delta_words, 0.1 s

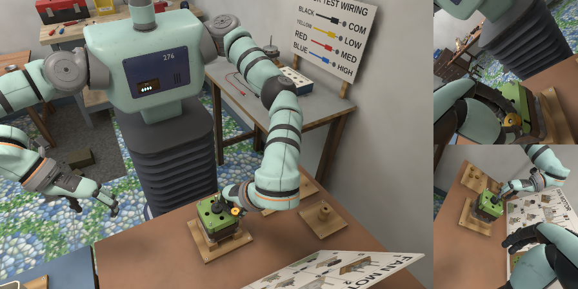R -274 452 324, 0 100 0, 100 0 -8, 65, tips 12 1 104, 20 78 105, 5 79 105. L 18 541 368, -1 100 0, 79 1 -62, 11, tips 14 -27 104, 20 -52 105, 6 -50 104. Base. Camera 664, -3 66 75, 100 5 0

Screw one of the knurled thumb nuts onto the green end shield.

R right 1 open 1t500500500i500501500m500500500 L left 1 tipright 1 close 11t497491497i500504498m500503499 B500500500
